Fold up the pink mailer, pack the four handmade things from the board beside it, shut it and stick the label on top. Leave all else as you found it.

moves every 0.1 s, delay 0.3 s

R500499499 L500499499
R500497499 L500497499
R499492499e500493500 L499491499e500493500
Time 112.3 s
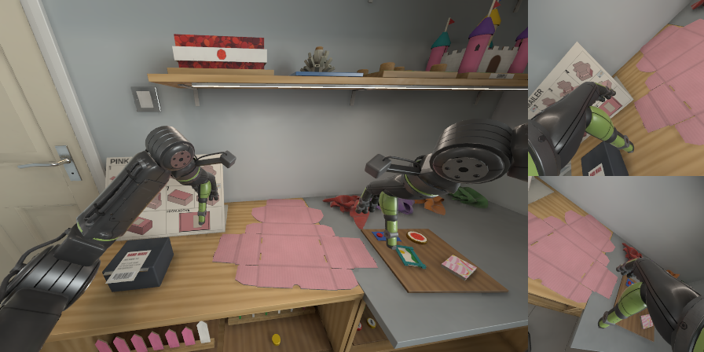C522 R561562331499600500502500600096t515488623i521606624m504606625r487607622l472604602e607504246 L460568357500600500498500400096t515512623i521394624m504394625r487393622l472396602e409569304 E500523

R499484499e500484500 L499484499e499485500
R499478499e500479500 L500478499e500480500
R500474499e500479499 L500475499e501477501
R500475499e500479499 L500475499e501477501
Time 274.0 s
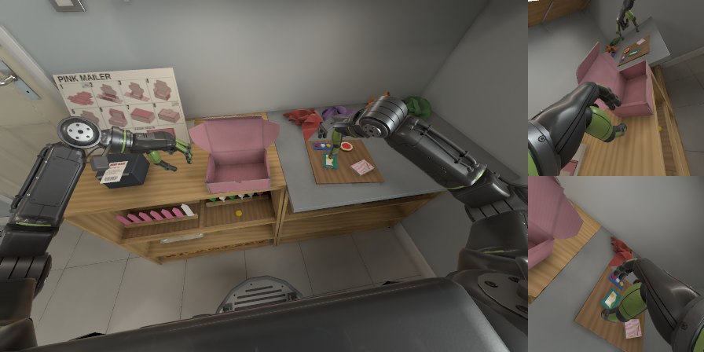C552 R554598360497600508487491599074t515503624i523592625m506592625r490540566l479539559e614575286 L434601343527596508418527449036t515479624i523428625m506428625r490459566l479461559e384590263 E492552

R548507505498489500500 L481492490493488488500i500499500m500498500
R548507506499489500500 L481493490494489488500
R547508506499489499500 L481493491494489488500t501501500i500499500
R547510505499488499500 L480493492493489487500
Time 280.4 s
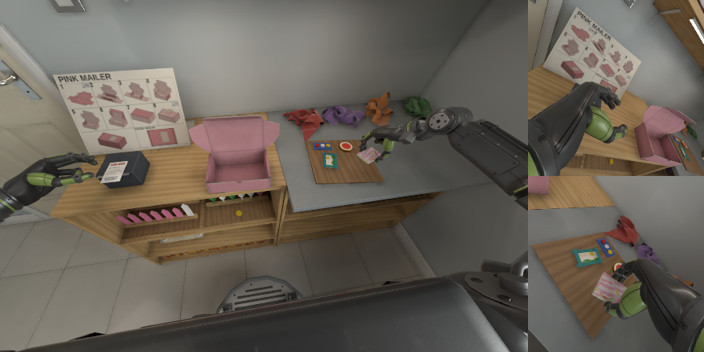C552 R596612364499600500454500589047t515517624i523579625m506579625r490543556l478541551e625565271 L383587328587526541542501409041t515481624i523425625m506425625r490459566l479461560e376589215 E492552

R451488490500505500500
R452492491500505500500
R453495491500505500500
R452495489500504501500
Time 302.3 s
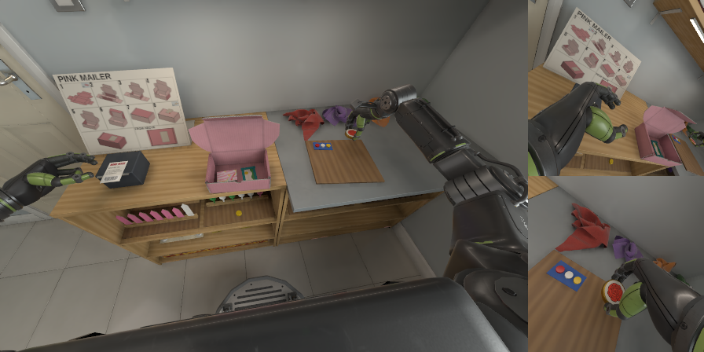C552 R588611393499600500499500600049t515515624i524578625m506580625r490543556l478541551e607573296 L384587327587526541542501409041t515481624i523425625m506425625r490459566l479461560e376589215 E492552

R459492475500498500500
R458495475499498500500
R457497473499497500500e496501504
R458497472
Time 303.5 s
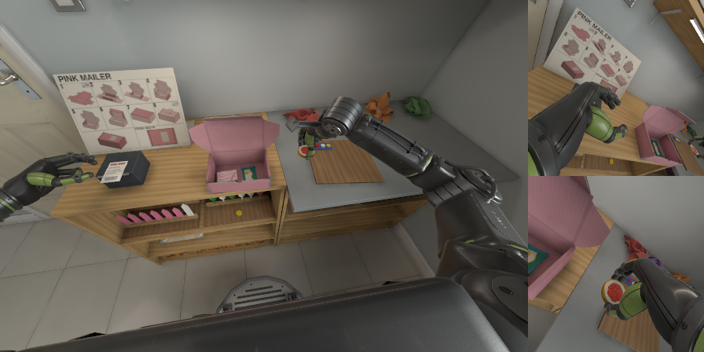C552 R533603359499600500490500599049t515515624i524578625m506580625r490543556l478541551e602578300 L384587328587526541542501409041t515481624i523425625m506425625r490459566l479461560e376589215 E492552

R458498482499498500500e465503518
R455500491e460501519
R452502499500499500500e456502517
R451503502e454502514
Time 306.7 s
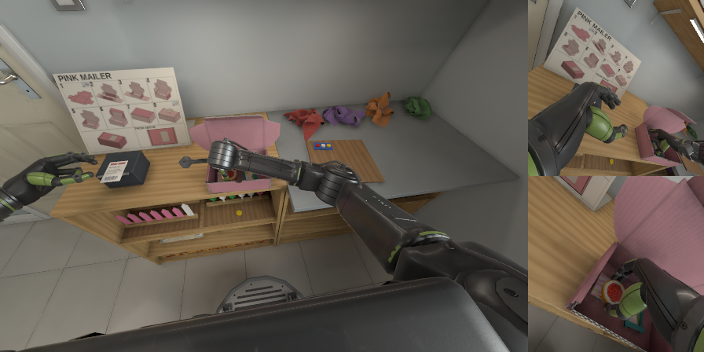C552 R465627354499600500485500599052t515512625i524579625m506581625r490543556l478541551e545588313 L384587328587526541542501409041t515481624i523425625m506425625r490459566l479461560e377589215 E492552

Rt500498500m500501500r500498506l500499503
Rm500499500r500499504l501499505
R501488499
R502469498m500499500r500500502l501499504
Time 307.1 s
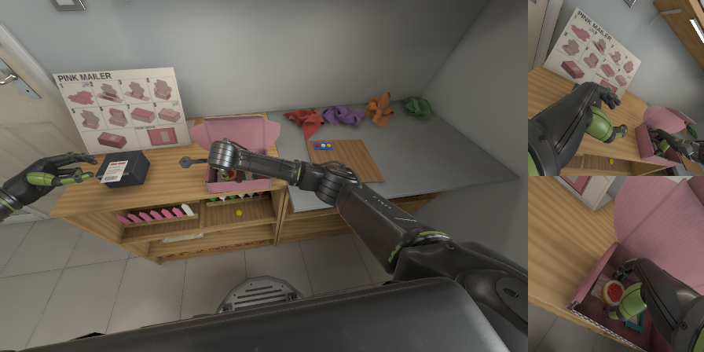C552 R465627354499600500485500599062t515508625i524585625m506586625r490541559l478540554e545588313 L384587328587526541542501409041t515481624i523425625m506425625r490459566l479461560e377589215 E492552

R506458497r500500502l500500502
R512460495r500500502
R523467493r500500502l500500501
R534473492r500500502e527489506
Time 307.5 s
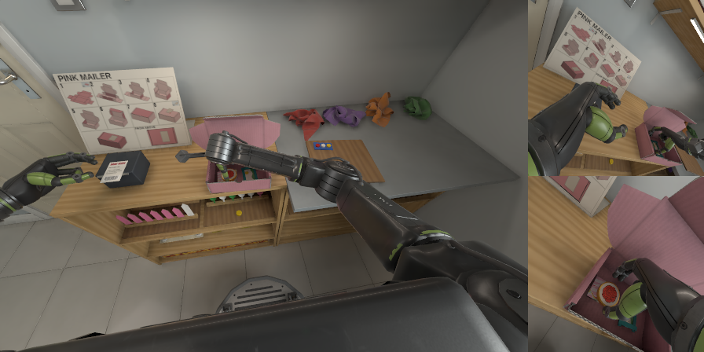C552 R466619354499600500485500599061t515508625i524585625m506585625r490540563l479539559e545586314 L384587327587526541542501409041t515481624i523425625m506425625r490459566l479461560e377589215 E492552

R542480493e539484506
R547490495e545488502
R549495497e545496496
R549496498e543498492
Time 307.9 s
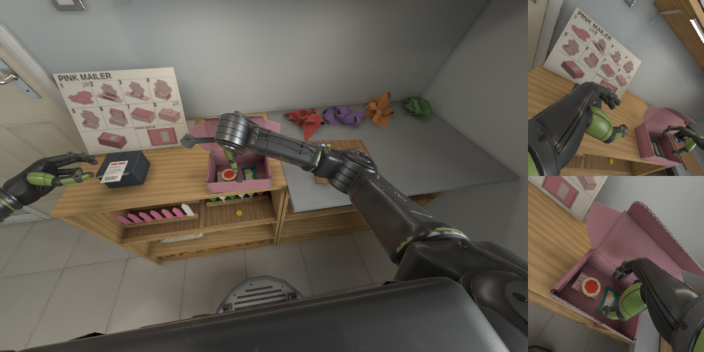C552 R477606351499600500485500599061t515508625i524585625m506585625r490540565l479539560e553582317 L384587328587526541542501409041t515481624i523425625m506425625r490459566l479461560e377589215 E492552

R548495499
R548495500
R546496505t500497500i500503500m500503500
R542498514500502499500
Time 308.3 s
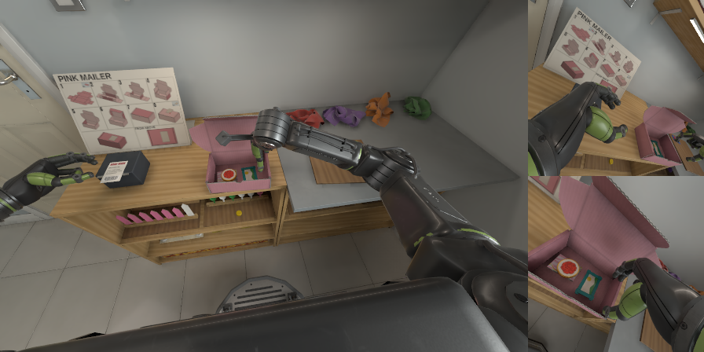C552 R498603350499600500485500599061t515508625i524585625m506585625r490540566l479539560e573578316 L384587327587526541542501409041t515481624i523425625m506425625r490459566l479461560e377589215 E492552

R540499522500503500500t500493500i500507500m500507500
R538499526500504500500i500505500
R537499529500504500500t500492500i500508500m500508500e519491491
R537499531500504500500
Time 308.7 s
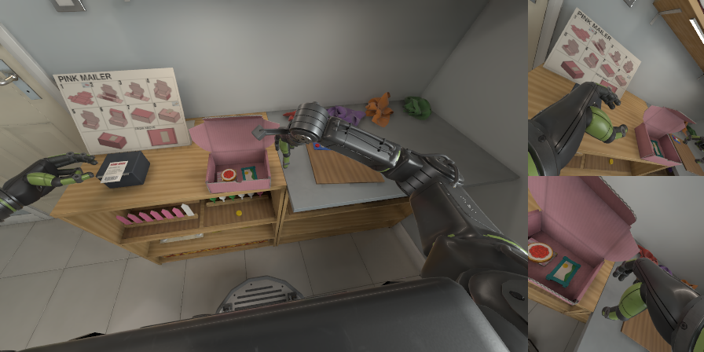C552 R517602354499600500486500599067t515506625i524588625m506588625r490540566l479539560e590577309 L384587328587526541542501409041t515481624i523425625m506425625r490459566l479461560e376589215 E492552

R537499531500504500500t500492500i500508500m500508500
R536500531501504500500
R536500531501504500500t500493499i500506500m500508500
R535500530501504500500i500504499
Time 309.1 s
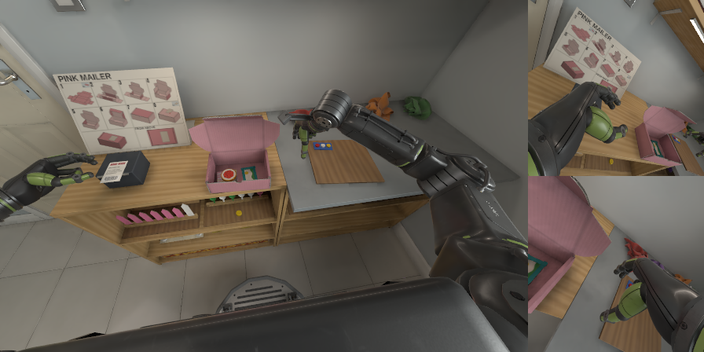C552 R535602369499600499493501600087t515496625i524598626m506597625r490540566l479539560e599573304 L384587328587526541542501409041t515481624i523425625m506425625r490459566l479461560e376589215 E492552

R535502530501505500500t500496499i500503499m500504500
R535504530500504500500m500502500
R535505530500503500500
R535507530501503500500
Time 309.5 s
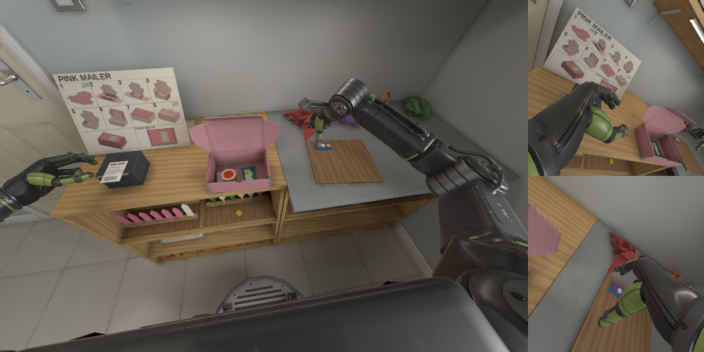C552 R548603381499600500498500600096t515489623i524603625m506605625r490540566l479539560e601572303 L384587328587526541542501409041t515481624i523425625m506425625r490459566l479461560e376589215 E492552

R527506523i500503499
R513503510501501500500
hold
hold
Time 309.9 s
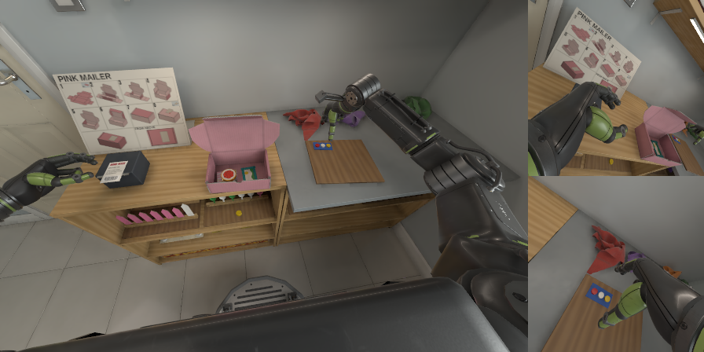C552 R563606394499600499503501600096t515488623i524603625m506606625r490540566l479539560e600571304 L384587327587526541542501409041t515481624i523425625m506425625r490459566l479461560e376589215 E492552

hold
R500499500
hold
Ri498501500m500493500
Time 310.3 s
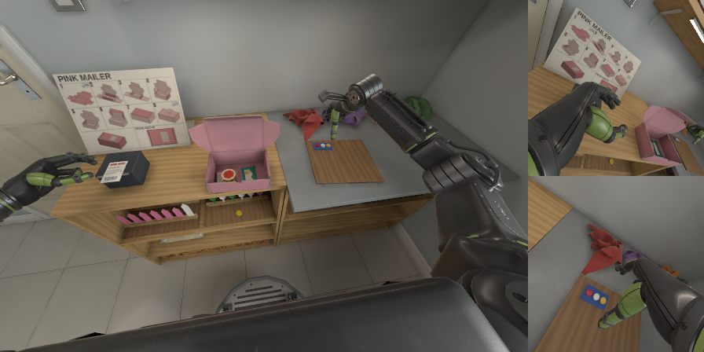C552 R565606396499600500504500600096t515488623i524605625m506606625r490540566l479539560e599571304 L384587327587526541542501409041t515481624i523425625m506425625r490459566l479461560e376589215 E492552

Ri495501499m498470495
Ri493500499m499447475
Ri493500499m500450459
Ri498500500m500471459
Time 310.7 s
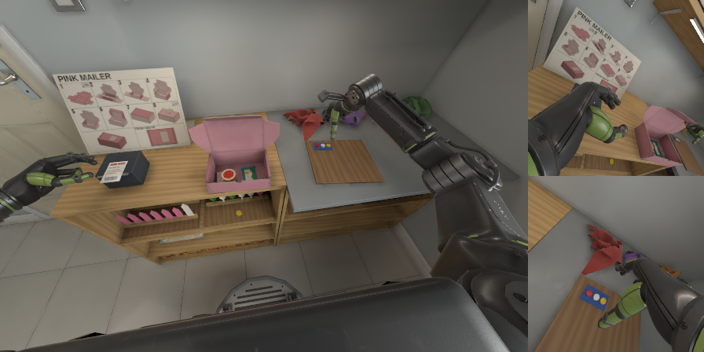C552 R565606396499600500504500600096t515488623i522605624m506594625r490540566l479539560e599571304 L384587327587526541542501409041t515481624i523425625m506425625r490459566l479461560e376589215 E492552

Ri498501500m500491478
Rm501497493
Rm501499495
R501502499t500505501i499494502
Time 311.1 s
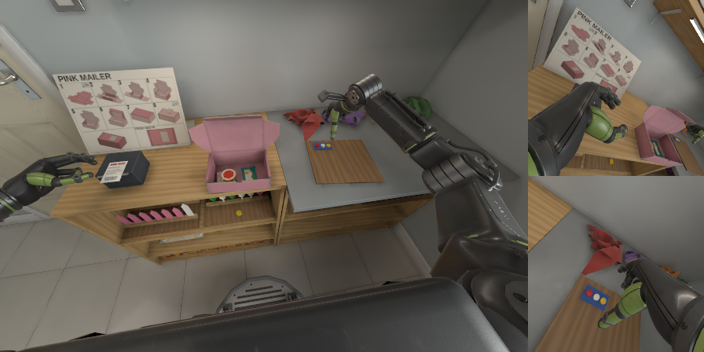C552 R565606396499600500504500600072t515488623i516606624m505545582r490540566l479539560e599571304 L384587327587526541542501409041t515481624i523425625m506425625r490459566l479461560e376589215 E492552

R501517500t500512502i499488502e500503499
R502533500t500513501i500488501
R503539500t500511498i500489497
R503538500t500510492i500490490
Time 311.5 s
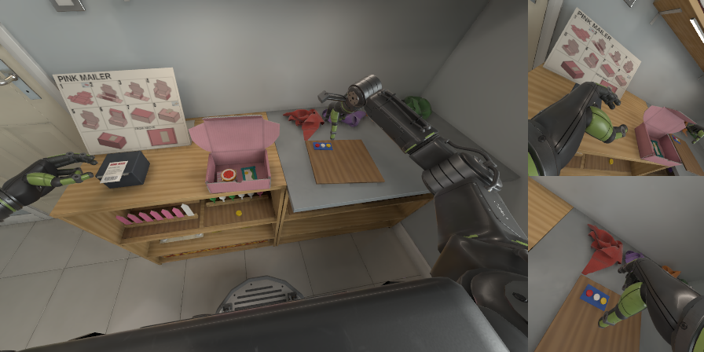C552 R565608396499600500504500600067t515491624i515603625m506543575r490540566l479539560e599572304 L384587327587526541542501409041t515481624i523425625m506425625r490459566l479461560e376589215 E492552

R502531500t500511485i501487483
R501523500t500510485i501489486
R500519500t501512489i501490492
R500518500t500503498i500499500m500500499l500500499
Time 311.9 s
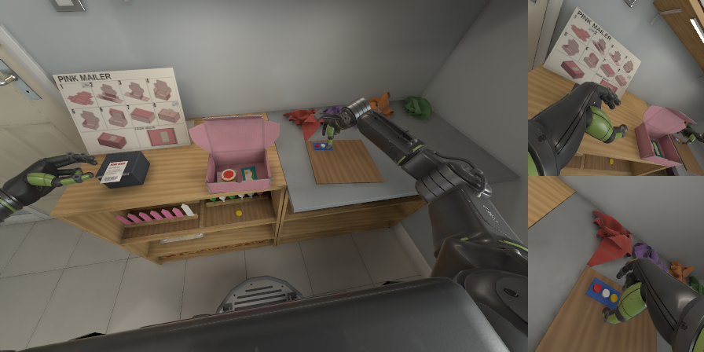C552 R566625396499600500504500600041t515508620i515584619m506543575r490540566l479539560e598577303 L384587327587526541542501409041t515481624i523425625m506425625r490459566l479461560e376589215 E492552

R501511500t501505498i501496498m500500497r500500498l500500498
Ri500499499m500501500r500500501l501500500
R501502499t501503499i501495498m500501500r499500500l501500500
Rt501506499i501493499m500500497r500501498l500501498
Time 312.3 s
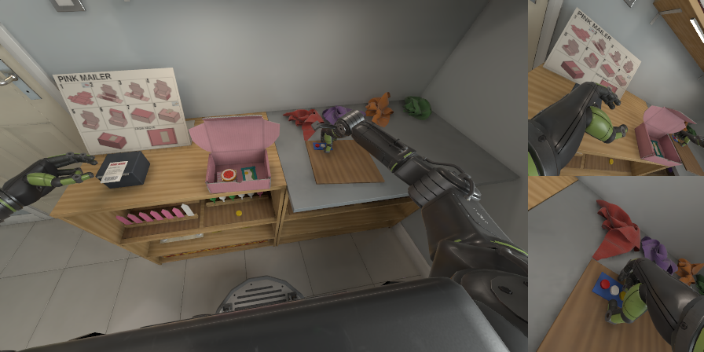C552 R565633397499600500504500600025t516519607i516575608m506543573r490540565l478539559e596581303 L384587327587526541542501409041t515481624i523425625m506425625r490459566l479461560e376589215 E492552

Rt500504500i501494499r500500497l500500497
Rt500501500i500497500r500500497
Rt500501500i500498500m500500497r500500497l500500498
Rt500502500i500498500l500501498
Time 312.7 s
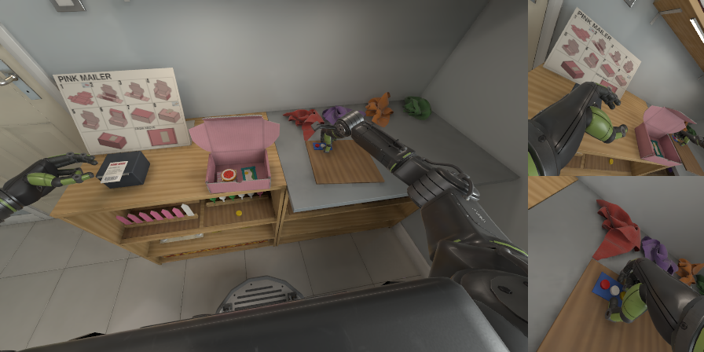C552 R565633397499600500504500600017t516524605i517568606m506544571r490541563l479540557e596581303 L384587328587526541542501409041t515481624i523425625m506425625r490459566l479461560e376589215 E492552

Rt501503500i501497500m500500497r500501498l500501498
Rt501504500i501496500m500500497r500501498l500501498
Rt501505500i501496500m500500497r500501497l500501498
Ri500496500l500501498
Rt501504500i500497500m500501498r500501498l500501498
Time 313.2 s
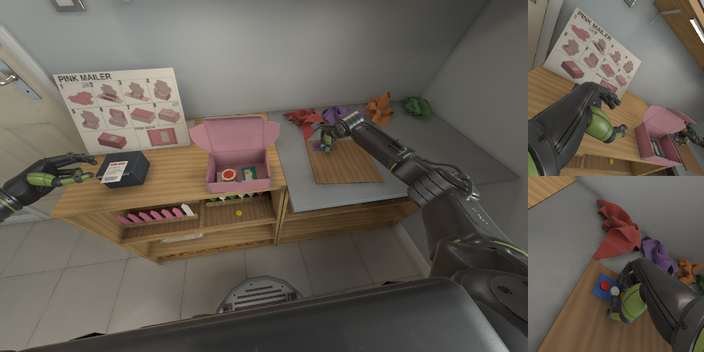C552 R565633397499600500504500600013t516526605i518565606m506544568r490541561l478540555e596581303 L384587328587526541542501409041t515481624i523425625m506425625r490459566l479461560e376589215 E492552

Rt501504500i500497500r500501498
Ri500497500m500501498
Rt500504499i500496500r499501499
hold
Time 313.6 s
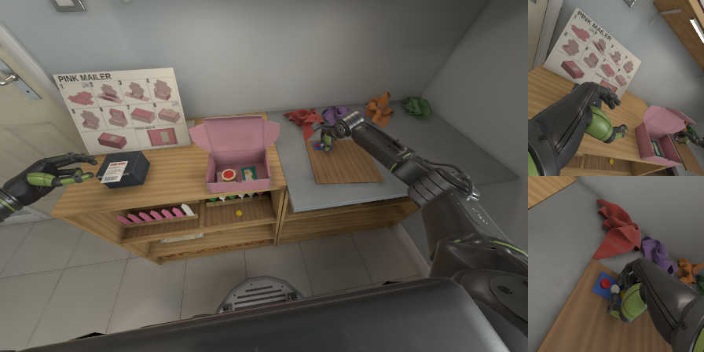C552 R565633397499600500504500600007t517531605i518561606m506544564r490542558l478542552e596581303 L384587328587526541542501409041t515481624i523425625m506425625r490459566l479461560e376589215 E492552

Rt501504498i501495498
Ri501495498
Rt500504498
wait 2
R501498499
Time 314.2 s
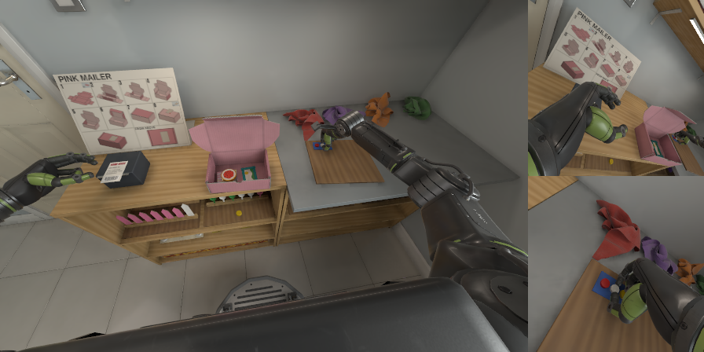C552 R565633397499600500504500600006t518532606i518561607m506545563r490543556l478542551e597581303 L384587328587526541542501409041t515481624i523425625m506425625r490459566l479461560e376589215 E492552

R500495499
R500492500t500503498
R500489499t500501499i500497499m500500501
R500485498t500500499m500499503r500499502l501499501
R501482499r500499503l501499502
R501479499m500499503l501499502
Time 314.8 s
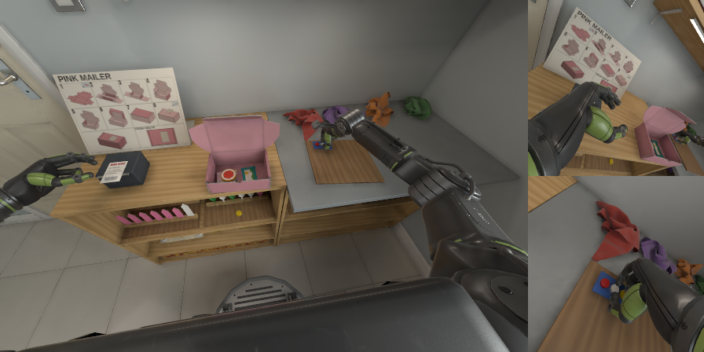C552 R565631397499600500504500600006t517532606i518561607m506545563r490543556l478542551e597581302 L384587327587526541542500409041t515481624i523425625m506425625r490459566l479461560e376589215 E492552

R500477499m500500502
R501475499
R501477499e503488503
R501485500
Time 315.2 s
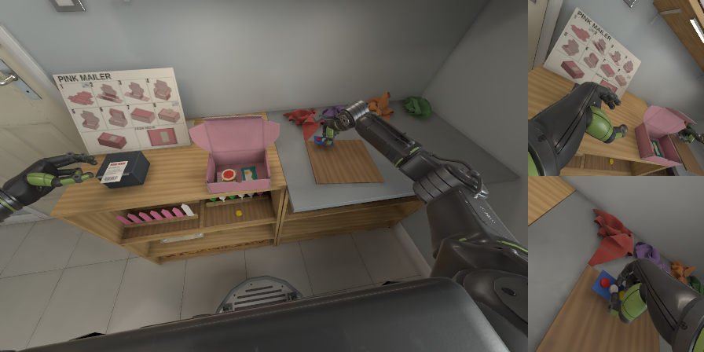C552 R565623396499600500504500600005t517532606i518560607m506544566r490542559l479541553e598578303 L384587327587526541542501409041t515481624i523425625m506425625r490459566l479461560e376589215 E492552

R501495499
hold
hold
R487491485500499500500
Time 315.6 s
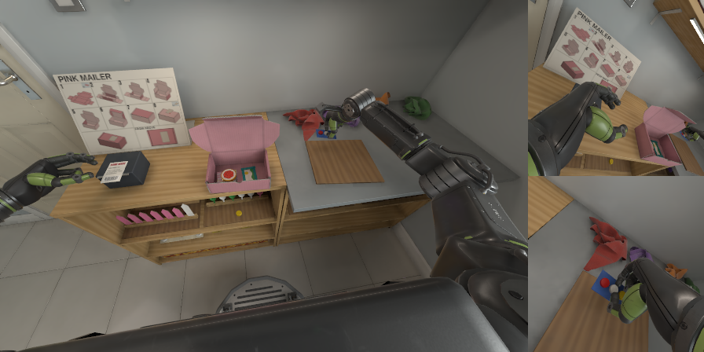C552 R565616396499600500504500600005t517532606i518560607m506544567r490542559l479541554e599574304 L384587327587526541542501409041t515481624i523425625m506425625r490459566l479461560e376589215 E492552

R473483471500498500500
R467482466500497500500m500500501r500500501l500500501
R467487468500496500500t500502500
R466492467499496500500i501497498m500500499r500500499l501500500
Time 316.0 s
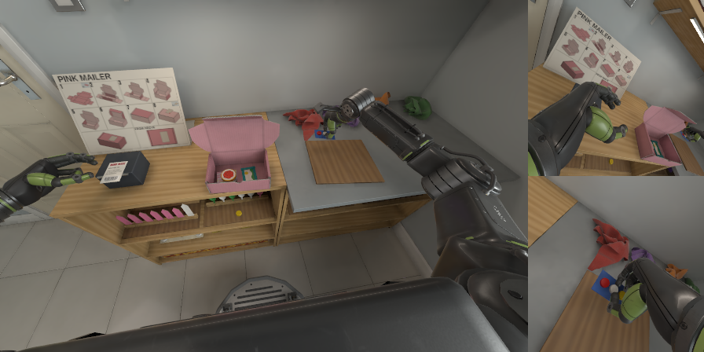C552 R561613392499600500503500600005t517532606i518560607m506544567r490542559l479541554e600574303 L384587327587526541542500409041t515481624i523425625m506425625r490459566l479461560e376589215 E492552

R465496466499497500500t500503499i501496498m500500498l500500498
R464495466500497500500t500503498m500500497r500501497l500501498
R463493465500496500500t500504498i501495498l500501498
R465492466499496500500m500501498r500501498e491501507
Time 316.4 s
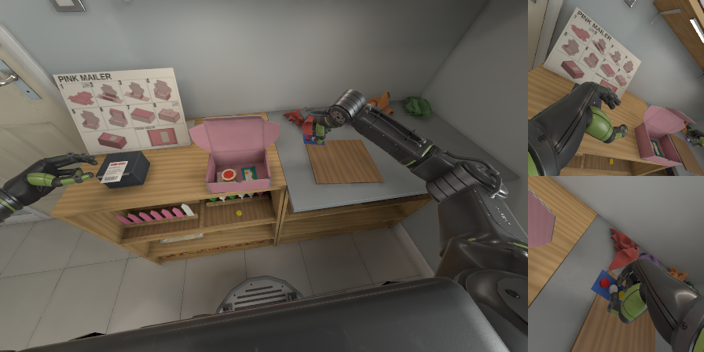C552 R546609378499600500498500600005t517532607i518560607m506544567r490542559l479541554e602575301 L384587328587526541542501409041t515481624i523425625m506425625r490459566l479461560e376590215 E492552

R465493467499496500500t500505497i501494497m500501498e488501509
R465494467500497500500l500500499e484503510
R464496466500497500500e481505511
R463496468499497500500
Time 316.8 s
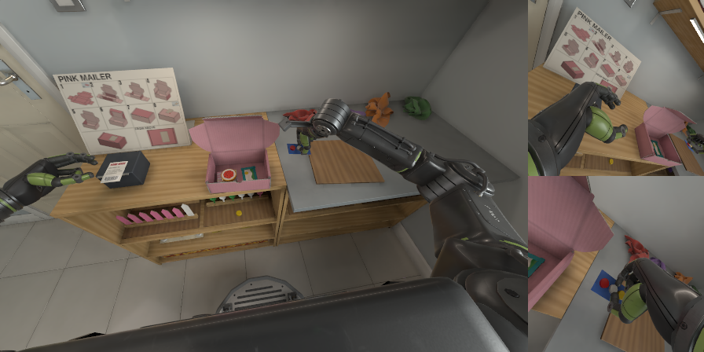C552 R528606362500600500491500600005t517532607i519560607m506545563r490543557l478542552e598576304 L384587328587526541542501409041t515481624i523425625m506425625r490459566l479461560e376589215 E492552

R462497474499497500500
R459501489
R456506502500498501500t500504498i501495498
R454509508t500502499i501496499m500500501l501500501
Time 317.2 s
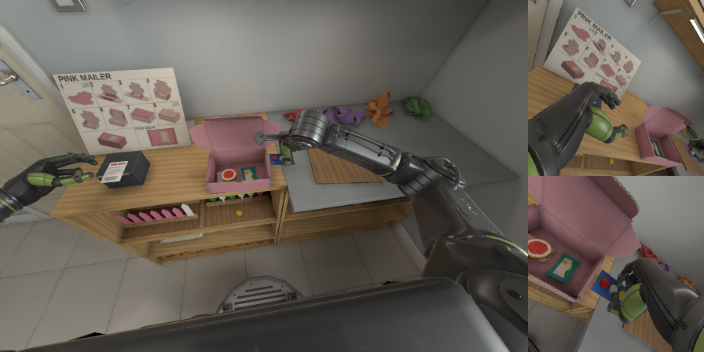C552 R514605350500600500488500599005t517532607i518560607m506545563r490543556l478542551e591578308 L384587328587526541542501409041t515481624i523425625m506425625r490459566l479461560e376589215 E492552

R455511509500499500500t500503498i501496498r500500501
R465522512500499500500i501495498e468505505
R478533514t500504498i500495497e482509499
R491539511t500505498i500494497r500500499e492515494
